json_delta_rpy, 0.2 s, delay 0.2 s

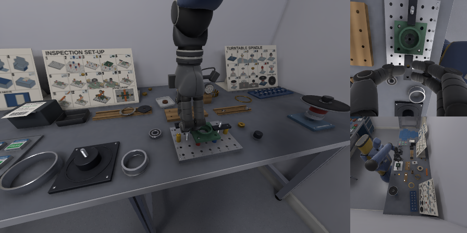R 433 -56 88, 0 0 -100, -98 -18 0, 12, tips 0 -19 159, 15 16 160, -15 16 161. Base. Head -3 34. Camera 142 -8 315, 83 -4 -56, -5 -100 0

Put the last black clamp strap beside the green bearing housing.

{"arm": {"position": {"x": -0.3, "y": -2.0, "z": -3.2}, "rotation": {"roll": 0.8, "pitch": 0.0, "yaw": -0.5}, "grip": 0.00}}
